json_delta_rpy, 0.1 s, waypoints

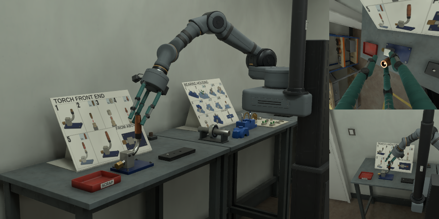R 445 456 1038, 9 55 -83, 78 -56 -28, 43. Base. Camera -574 1620 1306, 60 -79 -15, -80 -61 0

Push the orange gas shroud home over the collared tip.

{"arm": {"position": {"x": -2.5, "y": -8.5, "z": 46.4}, "rotation": {"roll": -0.3, "pitch": -0.1, "yaw": 0.2}, "grip": 0.65}, "base": {"forward": 0.0, "left": -0.5, "turn_left": 0.0}}
